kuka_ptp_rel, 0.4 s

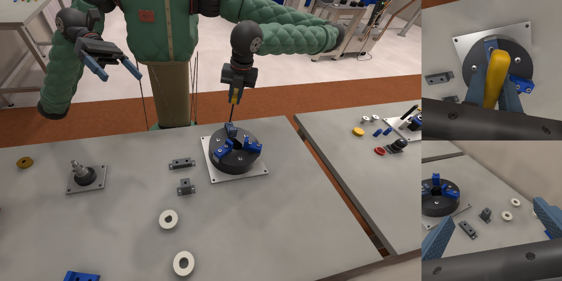R joints 34 30 -23 143 -136 78 -8, 619 -63 341, 67 65 -36, 74 -52 44, 110. L joints 75 63 -69 129 -91 100 -133, 590 284 225, 0 0 -100, 31 95 0, 17. Torso joints 680. Camera 1131 113 648, -64 12 -76, 11 99 6

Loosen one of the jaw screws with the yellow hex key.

L: PTP_REL {A1 -0.71, A2 0.12, A3 -0.28, A4 0.12, A5 -1.18, A6 -0.66, A7 -2.95}
L: GRIP(0.0)
